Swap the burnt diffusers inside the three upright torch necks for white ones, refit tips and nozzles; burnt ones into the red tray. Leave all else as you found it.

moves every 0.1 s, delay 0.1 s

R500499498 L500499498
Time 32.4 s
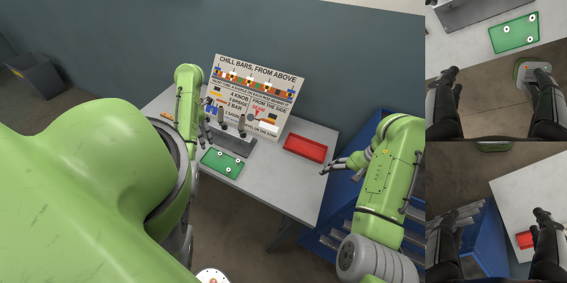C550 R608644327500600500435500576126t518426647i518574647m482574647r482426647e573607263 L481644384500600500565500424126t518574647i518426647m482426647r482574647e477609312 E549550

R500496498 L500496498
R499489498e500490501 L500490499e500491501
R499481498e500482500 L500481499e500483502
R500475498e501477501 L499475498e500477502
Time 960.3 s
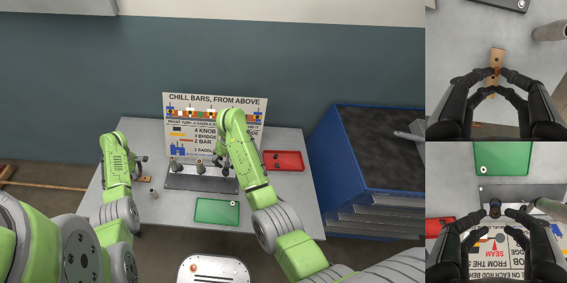C555 R513674348500600500400500508032t518476647i518524646m482523647r482477647e537624276 L409707352500600500507500400009t519513645i518488646m482494643r482506643e437628281 E505555

Rr500499500
hold
hold
R502500498
Rt500503500i500497500m500497500r500504500
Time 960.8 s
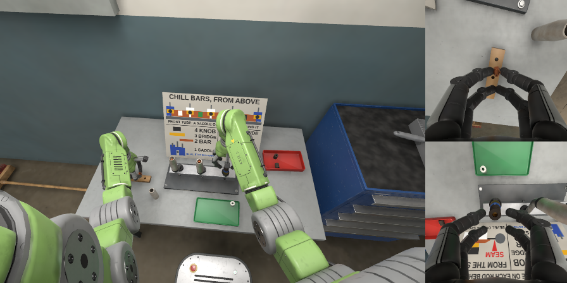C555 R513675348500600500400500509034t518475647i518525647m482525647r482475647e537624276 L409707352500600500507500400009t519513645i518488646m482494643r482506643e437628281 E505555

R501499497t500502499i500497499m500496499r500504499
Rt500507498i500489497m500489497r500511497
Rt500501500i500499500m500499500r500502500
Rt500505499i500493498m500493498r500508498
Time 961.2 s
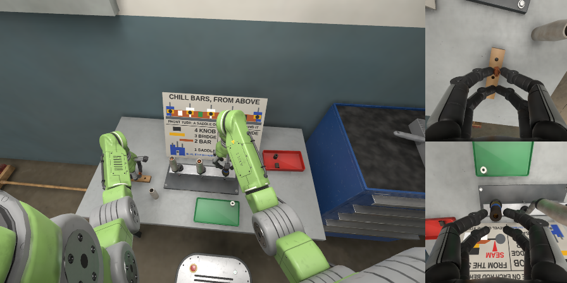C555 R513675347500600500400500508023t518480645i518518645m482518645r482482645e537624275 L409707352500600500507500400009t519513645i518488646m482494643r482506643e437628281 E505555

Rt500499501i500503501m500503501r500497501
Rt500500501i500500501m500500501r500500501
Rt500502501i500499501m500499501r500502501
Rt500504501i500497501m500497501
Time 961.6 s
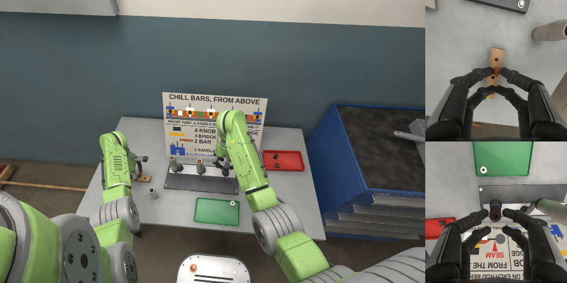C555 R513675347500600500400500509023t518480646i518519646m482519646r482482646e537624275 L409707352500600500507500400009t519513645i518488646m482494643r482506643e437628281 E505555

Rt500505500i500496500m500496500r500504500
Rt500505500i500496500m500496500r500504500
Rt500500499i500501500m500495500r500504500
Rm500496500r500504500
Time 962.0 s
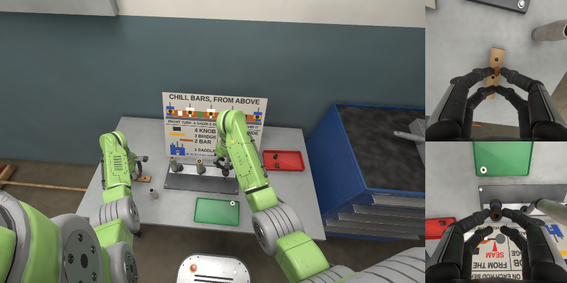C555 R513675347500600500400500509017t518484647i518517647m482514646r482487646e537624275 L409707352500600500507500400009t519513645i518488646m482494643r482506643e437628281 E505555

Rm500496500r500504500
Ri500499500m500495500r500504500
Rr500504500
Rt500499500m500495500r500505500
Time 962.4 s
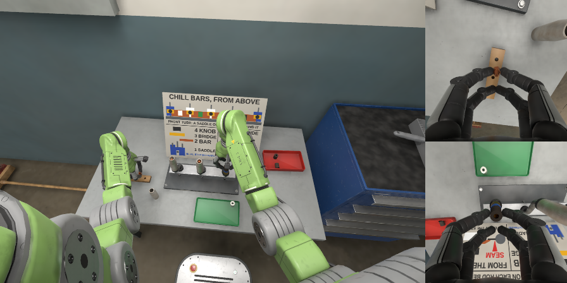C555 R513675347500600500400500509019t518483646i518518647m482509647r482492646e537624275 L409707352500600500507500400009t519513645i518488646m482494643r482506643e437628281 E505555

Rt500501500i500498499m500499499r500501499
Rt500506498i500490496m500491496r500508496
Rt500512496i500482493m500484492r500516492
Rt500513495i500481492m500483491r500517491
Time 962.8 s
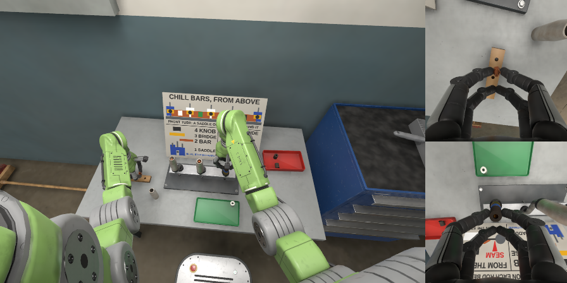C555 R513675347500600500400500509016t518483646i518515646m482506646r482494646e537624275 L409707352500600500507500400009t519513645i518488646m482494643r482506643e437628281 E505555

Ri500483493
Rm500483491 Li499511496
Rt500508497i500489496m500490495r500510495 Li499511496
Rt500506498i500492498m500492497r500507497 Li499512495
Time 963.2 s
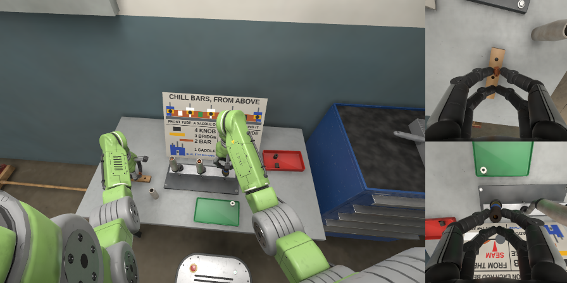C555 R513675347500600500400500509014t518484646i518515646m482506645r482495645e537624275 L409707352500600500507500400009t519513645i518488646m482494643r482506643e437628281 E505555

hold
hold
Rt500506498i500491497 Li499512495
hold
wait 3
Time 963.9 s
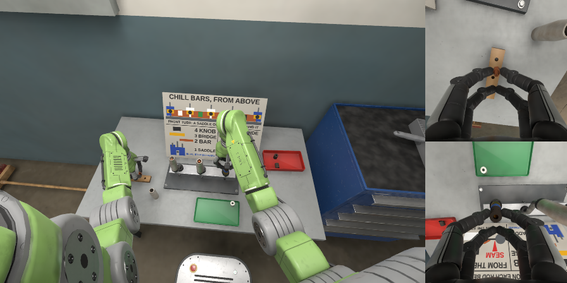C555 R513675347500600500400500509015t518484646i518515646m482506646r482494646e537624275 L409707352500600500507500400009t519513646i518488646m482494643r482506643e437628281 E505555

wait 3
Lt500492497i499512495
Li499512495
Li499512495
Li499512495
Li499512495
Li499512495
Li499512495
Li499512495
Li499512495
Li499512495
Li499512495
Li499512495
Li499512495
Li499512495
R501499499 Li499512495
R501498499 Li499512495
R501497499 Li499512495
R501496499 Li499512495
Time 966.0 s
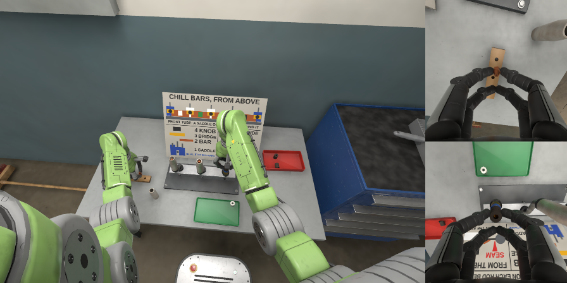C555 R513674347500600500400500508015t518484646i518515646m482506646r482494646e537624275 L409707352500600500507500400009t519513646i518488646m482494643r482506643e437628281 E505555

R501495499 Li499512495
R501494499 Li499512495
R501494499 Li499512495
R501494498 Li499512495
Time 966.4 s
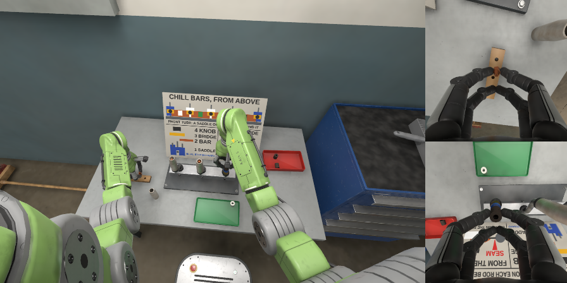C555 R513673347500600500400500509015t518484646i518515646m482506646r482494646e537623275 L409707352500600500507500400009t519513646i518488646m482494643r482506643e437628281 E505555

R500493498 Li499512495
R500493499 Li499512495
R501494499 Li499512495
R501494499 Li499512495
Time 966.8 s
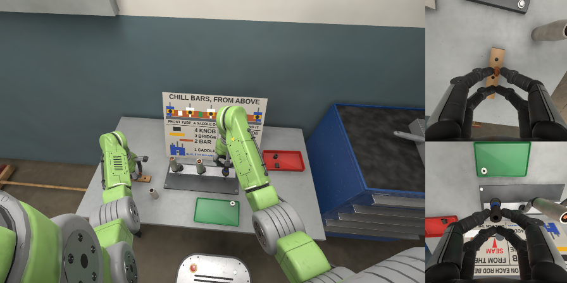C555 R512670347500600500400500508014t518484646i518515646m482506646r482494646e537622275 L409707352500600500507500400009t519513646i518488646m482494643r482506643e437628281 E505555

R501494499 Li499512495
R501493499 Li499512495
R501493498 Li499512495
R501494498 Li499512495
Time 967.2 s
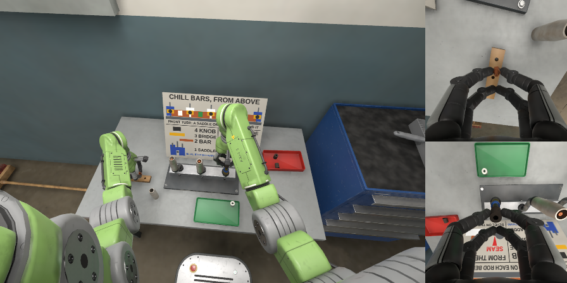C555 R513667347500600500400500508014t518484646i518515646m482506646r482494646e537621276 L409707352500600500507500400009t519513646i518488646m482494643r482506643e437628281 E505555

R501494499 Li499512495
R501496499 Li499512495
Li499512495
Li499512495
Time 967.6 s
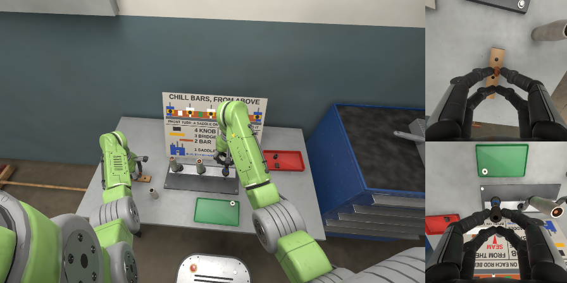C555 R513665347500600500400500508014t518484646i518515646m482506646r482494646e537620276 L409707352500600500507500400009t519513646i518488646m482494643r482506643e437628281 E505555

Li499512495
Li498512495
R505498499 Li498512495
R509498498 Li498512495
R513498498 Li498512495
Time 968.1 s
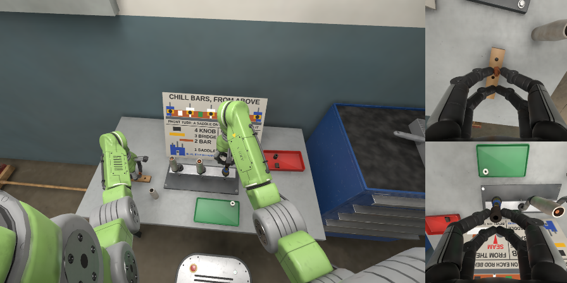C555 R514665347500600500400500509014t518484646i518515646m482506646r482494646e537620276 L409707352500600500507500400009t519513646i518488646m482494643r482506643e437628281 E505555

R516499499 Li498512495
R520501500 L501499499i498512495
R523503500 Li498512495
R526504500501500499500 Li498512495
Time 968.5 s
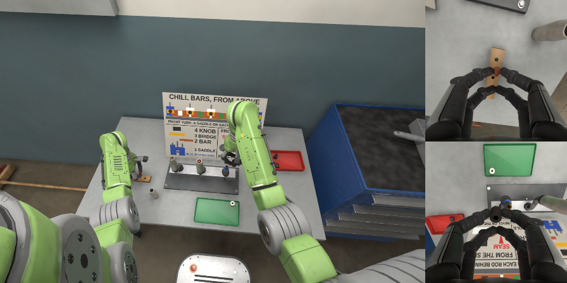C555 R521665347500600500400500509014t518484646i518515646m482506646r482494646e540621275 L409707352500600500507500400009t519513646i518488646m482494643r482506643e437628281 E505555

R528506501502500499500 Li498512495
R530508502502500499500 Li498512495
R532509503502500499500 Li498512495
R533510504503500499500 Li498512495
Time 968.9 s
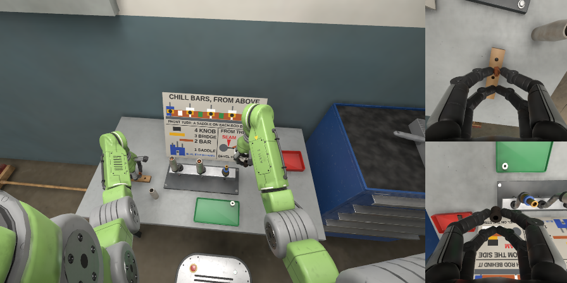C555 R533669348501600503400501509014t518484646i518515646m482506646r482494646e543623273 L409707352500600500507500400009t519513646i518488646m482494643r482506643e437628281 E505555

R533512506504500499500 Li498512495
R535513506504500499500 Li498512495
R537513506504500499500t500506498r500509496 Li498512495
R537513508504500499500t500508497i501489496m500489495r500511495 Li498512495
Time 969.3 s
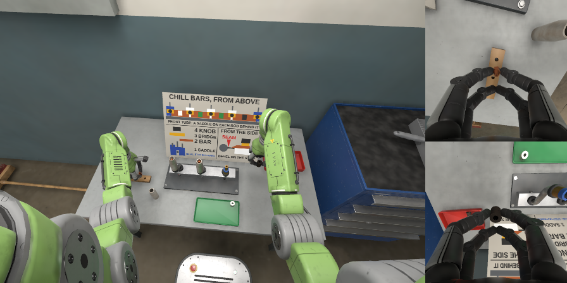C555 R548674351502600508400501508014t518484646i518515646m482506646r482494646e548626271 L409707352500600500507500400009t519513646i518488646m482494643r482506643e437628281 E505555

R536514510504500498500t500509496i501487495m500487494r500513494 Li498512495
R536515510504500498500t500511496i501485494m500485493r500515493 Li498512495
R536516511504500499500t500512495i501483492m500483491r500517491 Li498512495
R535516513505500499500t500513495i501481491m500481490r500519490 Li498512495
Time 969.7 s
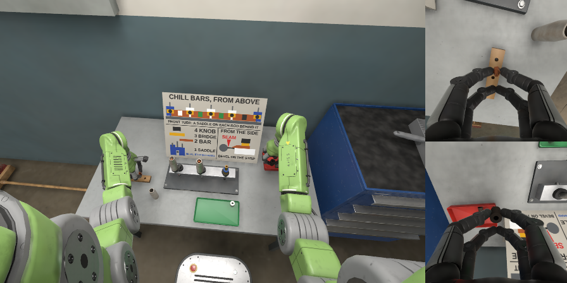C555 R564681356503599513400502508013t518486646i518515646m482506646r482495646e552628272 L409707352500600500507500400009t519513646i518488646m482494643r482506643e437628281 E505555

R534516514505501498500i501480491 Li498512495
R533516513504501498500t500513494m500480489 Li498512495
R532517513504500499500 Li498512495
R530517514505500499500 Li498512495
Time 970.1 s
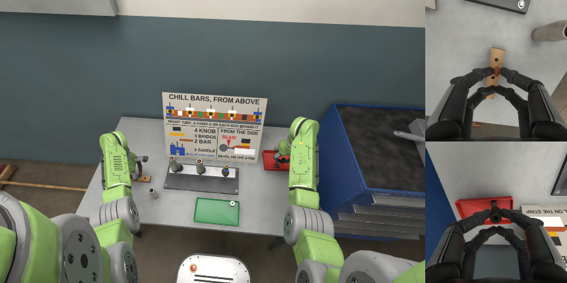C555 R579689362505598518400503509012t518486646i518514646m482506646r482495645e557629276 L409707352500600500507500400009t519513646i518488646m482494643r482506643e437628281 E505555

R528517514505500498500 Li498512495
R525518515504500498500 Li498512495
R522519515504500499500 Li498512495
R516520513504500499500 Li498512495
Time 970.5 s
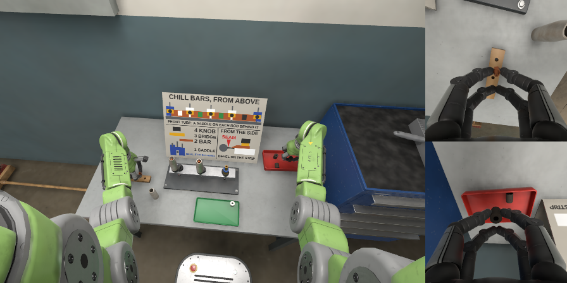C555 R591697369506597523401504509012t518486645i518514646m482505646r482495645e562628281 L409707352500600500507500400009t519513646i518488646m482494643r482506643e437628281 E505555

R512521510504500499500 Li498512495
R507521506 Li498512495
R504520503502500499500 Li498512495
R501518501 Li498512495
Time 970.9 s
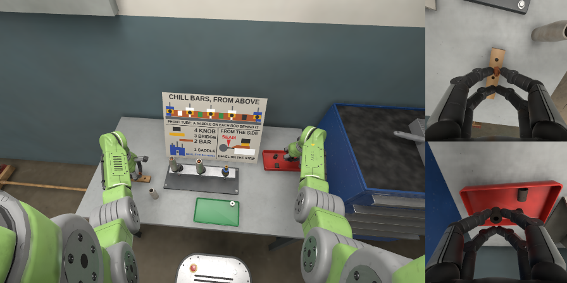C555 R596707373507596527401504509012t518486645i518514646m482505646r482495645e565626286 L409707352500600500507500400009t519513646i518488646m482494643r482506643e437628281 E505555

R500515499 Li498512495
R500511499 Li498512495
R499508499t500510496i501483493m500483492r500516492 Li498512495
R499504500t500506498i501490496m500490495r500510495 Li498512495
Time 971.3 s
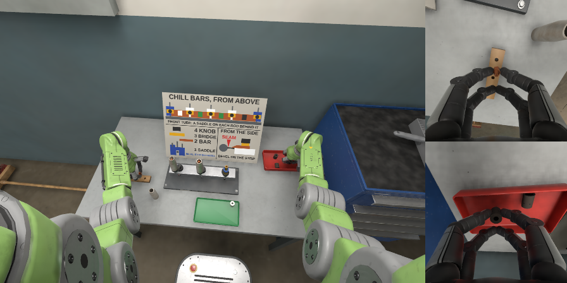C555 R596713374507596528401505509012t518486645i518514646m482505646r482495645e567625289 L409707352500600500507500400009t519513646i518488646m482494643r482506643e437628281 E505555

Rt500504499i501492498m500492497r500508497 Li498512495
Rt500505498i501492497 Li498512495
Ri501492497m500491496 Li498512495
Ri501491497r500509496 Li498512495
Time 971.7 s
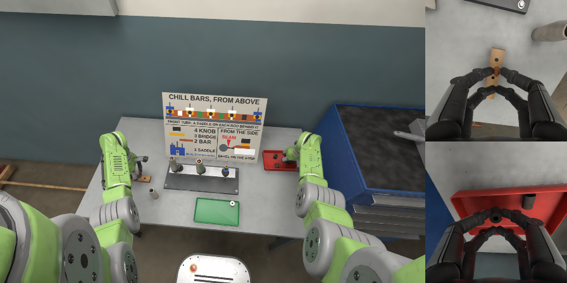C555 R596714374507596528401505509013t518485646i518514646m482506646r482494646e567625290 L409707352500600500507500400009t519513646i518488646m482494643r482506643e437628281 E505555

Li498512495
Li498512495
R499499499 Li498512495
Li498512495
Li498512495
Li498512495
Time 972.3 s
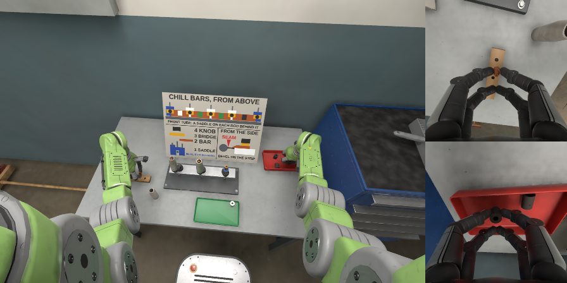C555 R596714374507596528401505509013t518485646i518514646m482506646r482494646e567625290 L409707352500600500507500400009t519513646i518488646m482494643r482506643e437628281 E505555

Li498512495
Li498512495
R500500499 Li498512495
R500501499 Li498512495
R500501499 Li498512495
R500501498 Li498512495
R500501498 Li498512495
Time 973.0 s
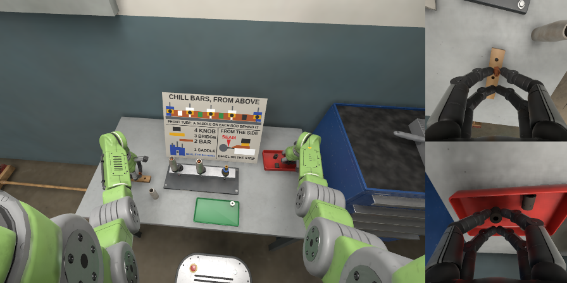C555 R596715374507596528401505509013t518485646i518514646m482506646r482494646e567625290 L409707352500600500507500400009t519513646i518488646m482494643r482506643e437628281 E505555

R500501498 Li498512495
R500501499 Li498512495
R500502499 Li498512495
Li498512495
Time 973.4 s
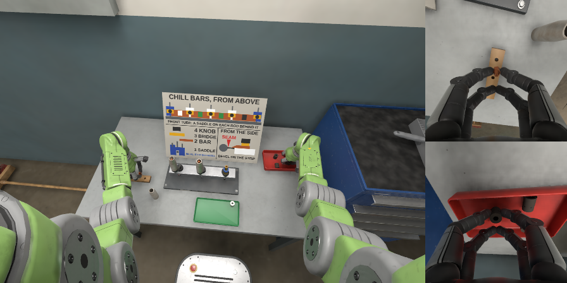C555 R596716374507596528401505509013t518485646i518514646m482506646r482494646e567625290 L409707352500600500507500400009t519513646i518488646m482494643r482506643e437628281 E505555

R500501499 Li498512495
R500501499 Li498512495
R499501499 Li498512495
R499501500 Li498512495
